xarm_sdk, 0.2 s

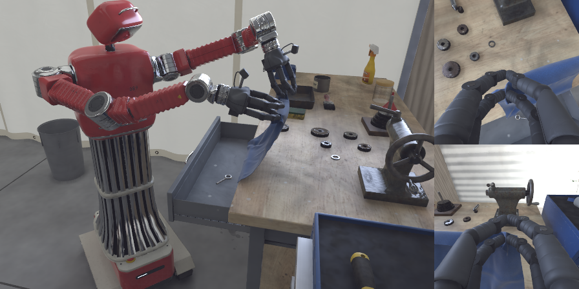R 747 281 390, 61 75 -23, 78 -63 0, 0, tips 18 -4 147, 18 6 148, -18 6 148, -18 -10 148. L 615 440 383, 45 19 -87, 39 -92 0, 0, tips 18 4 148, 18 -6 149, -18 -8 147, -18 6 147. Camera 1447 -352 744, -76 47 -45, 52 85 1
right.set_servo_cartesian([747.1, 281.4, 390.5, 179.3, -76.6, 51.6])
right.set_gripper_position(0)
right.move_thumb(18.4, -3.5, 147.2)
right.move_index(18.4, 6.4, 148.0)
right.move_middle(-18.4, 6.1, 147.8)
right.move_ring(-18.4, -9.8, 147.6)
left.set_servo_cartesian([615.4, 440.3, 383.5, -179.9, -29.0, 22.6])
left.set_gripper_position(0)
left.move_thumb(18.4, 4.0, 147.7)
left.move_index(18.4, -5.8, 148.7)
left.move_middle(-18.4, -8.2, 147.1)
left.move_ring(-18.4, 6.1, 147.4)

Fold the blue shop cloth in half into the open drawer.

right.set_servo_cartesian([755.2, 289.4, 372.9, 178.6, -79.1, 51.0])
right.move_thumb(18.4, 13.0, 138.4)
right.move_index(18.4, -18.5, 133.9)
right.move_middle(-18.4, -18.1, 134.5)
right.move_ring(-18.4, 15.0, 135.3)
left.set_servo_cartesian([629.9, 454.7, 366.5, -180.0, -29.8, 22.7])
left.set_gripper_position(3)
left.move_thumb(18.4, -13.9, 137.8)
left.move_index(18.4, 22.3, 132.7)
left.move_middle(-18.4, 15.4, 134.3)
left.move_ring(-18.4, -18.0, 133.5)
